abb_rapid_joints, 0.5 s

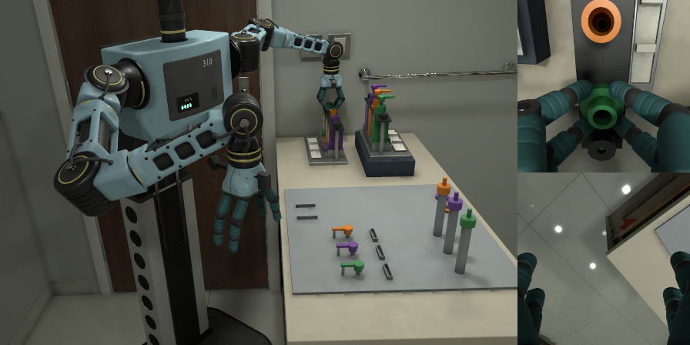R joints 56 45 -44 104 70 -114 -44, 471 -230 247, 0 0 -100, 0 100 0, 112, tips 19 -66 131, 19 66 131, -19 66 131, -19 -66 131. L joints 83 125 -104 70 101 -73 -20, 70 737 156, 0 -1 -100, -79 -62 0, 13, tips 18 12 130, 19 -17 130, -19 -15 130, -19 16 130. Torso joints 785. Base. Camera 983 -803 720, -58 69 -43, 78 63 -4
T_ROB_R: MoveAbsJ [55.8,44.6,-44.1,104.3,70.3,-114.2,-44.3], vmax, fine, tool0;
T_ROB_R: g_MoveTo 111.7;
T_ROB_R: Set_thumb [18.6,-65.9,131.2];
T_ROB_R: Set_index [18.6,65.7,131.2];
T_ROB_R: Set_middle [-18.6,65.7,131.2];
T_ROB_R: Set_ring [-18.6,-65.7,131.2];
T_ROB_L: MoveAbsJ [83.5,125.2,-104.3,69.6,101.2,-73.2,-19.8], vmax, fine, tool0;
T_ROB_L: g_MoveTo 13.1;
T_ROB_L: Set_thumb [18.2,12.0,130.3];
T_ROB_L: Set_index [18.6,-17.3,130.2];
T_ROB_L: Set_middle [-18.6,-14.5,130.4];
T_ROB_L: Set_ring [-18.6,15.9,130.0];
Set_torso [784.6];
Set_base [0.0,0.0,0.0];

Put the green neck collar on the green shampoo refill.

T_ROB_R: MoveAbsJ [55.8,44.5,-44.1,104.3,70.3,-114.2,-44.2], vmax, fine, tool0;
T_ROB_L: MoveAbsJ [83.8,124.9,-105.1,69.2,101.3,-72.7,-20.0], vmax, fine, tool0;
T_ROB_L: g_MoveTo 0.0;
T_ROB_L: Set_thumb [18.7,9.8,129.9];
T_ROB_L: Set_index [19.6,-7.7,127.2];
T_ROB_L: Set_middle [-17.6,-11.4,129.7];
T_ROB_L: Set_ring [-17.6,6.9,126.3];
Set_base [0.0,-0.1,0.0];
